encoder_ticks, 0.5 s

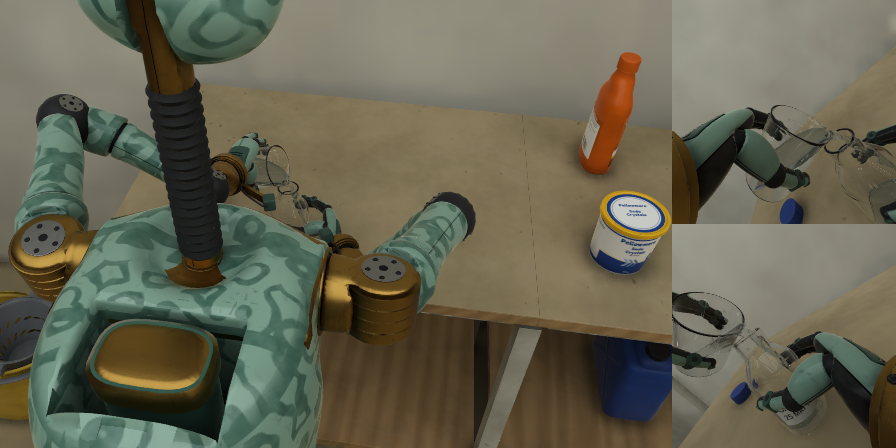R joints 78 23 39 92 -54 60 54, 452 -3 73, 25 95 -17, 97 -26 0, 61, tips 14 4 105, 19 77 105, 4 78 105. L joints 101 25 59 121 16 82 -58, 468 55 156, 50 -8 -86, -87 -4 -50, 59, tips 12 -4 104, 20 -76 105, 6 -76 106. Torso joints 743. Camera -389 -198 892, 71 10 -70, 15 -99 2
2935,2311,2487,3090,1433,2728,2664,61,14,4,105,19,77,105,4,78,105,3197,2334,2719,3428,2231,2976,1385,59,12,-4,104,20,-76,105,6,-76,106,743

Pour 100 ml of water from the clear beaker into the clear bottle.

2935,2312,2485,3088,1433,2726,2664,46,16,56,87,18,43,99,4,58,102,3208,2312,2715,3422,2249,2996,1362,45,13,-24,103,20,-69,106,5,-65,104,743
